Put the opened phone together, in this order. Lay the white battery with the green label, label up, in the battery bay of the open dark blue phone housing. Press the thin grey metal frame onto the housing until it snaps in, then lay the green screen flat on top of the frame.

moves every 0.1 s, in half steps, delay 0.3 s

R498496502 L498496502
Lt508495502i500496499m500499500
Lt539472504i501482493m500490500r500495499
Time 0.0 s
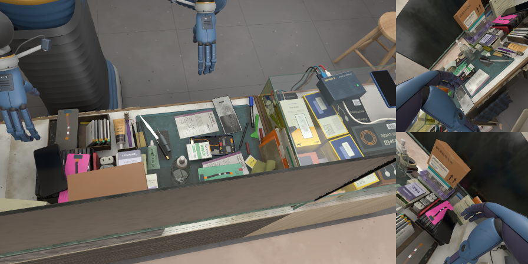C563 R404681350500600500518500402116t515473639i523611642m506611642r489611637e277641354 L518693420500600500482500598116t515527639i523389642m506389642r489388637e535725528

Lt567433490i502471487m499466495r498480496
Lt562400465i503461475m499458490r495466488
Lt517389446i502475483m498459482r493461480
Lt482419456m499474483
Li501491491m499485487r497487490
Lt484487494m500493492r499494494
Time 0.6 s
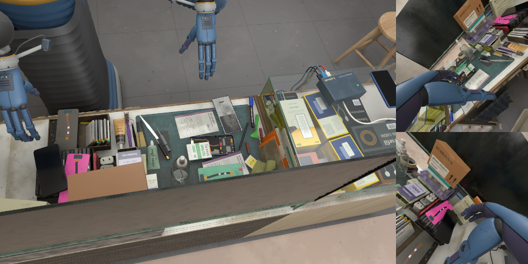C563 R404681350500600500518500402116t515473639i523611642m506611642r489611637e277640354 L518693420500600500482500598091t585463629i525358628m505356638r487367633e535725528

Lt491494497r500495495
Rt508505502i500504499m500501500 Lr500497497
Rt539529504i501518493m500510500r500505499
Rt567567490i502529487m499533495r498520496
Rt562600465i503540475m499541490r495534488
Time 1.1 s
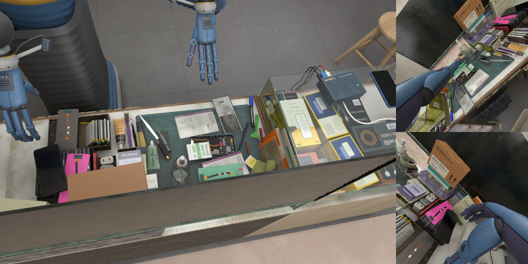C563 R404681350500600500518500402116t515473639i523611642m506611642r489611637e277640354 L518693420500600500482500598033t566382585i527339611m504329618r482339613e535725528

Rt517610446i502525483m498542482r493539480
Rt482580456i501513489m499527482
Rt474541477i501508491m499515487r497513490
Rm500507492r499506494
Rt491506498r500505495
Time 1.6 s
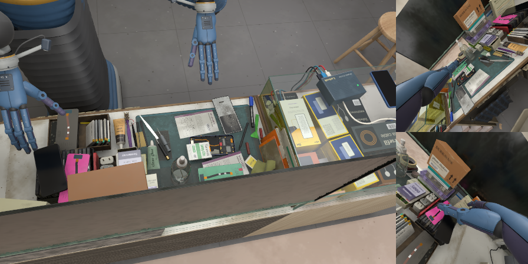C563 R404681350500600500518500402063t593576608i526653620m505656632r485647626e277640354 L518693420500600500482500598031t562379583i527339611m504328617r482337612e535725528

R512498508500492504500r500503497 L508496494502508494500
R534498520500480512500 L524496482504520488500
R554500527500472518500 L538500472508528484500
R564506529500470520500 L544504466508530482500
R570512529500468520500e588484497 L544508462508530480500
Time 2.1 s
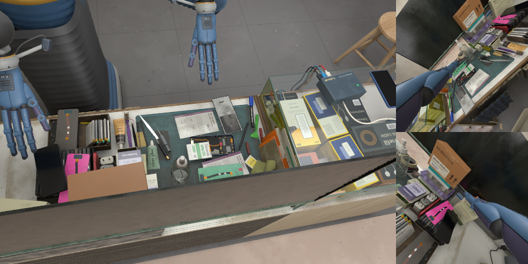C563 R405681350499600500520500402032t564619584i527661611m504672617r482663612e278640354 L519692420501600501484499599031t562379583i527339611m504328617r482337612e535724528

R574516529500468520500 L542512458506532480500
R578520527500470518500 L544514454506532482500
R580526523502470518500 L546520450506530482500
R584528521502470518500 L545522446506530482500
R586532521500470518500e606504513 L543524446506530482500
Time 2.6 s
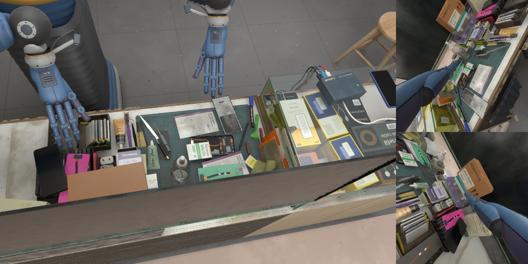C563 R422684357480598498546507411031t562620584i527661611m504672617r482663612e300636353 L532695410519598505511492599031t562379583i527339611m504328617r482337612e541713526

R586536519500470518500e606508517 L543524446506530480500
R586538515500470518500e606516521 L541528444506530480500e522426484
R584542509500470518500e604524523 L537528442506530482500
R582542505500470518500e598520527 L533528444506530482500
R576550499500470518500 L529532448506530482500
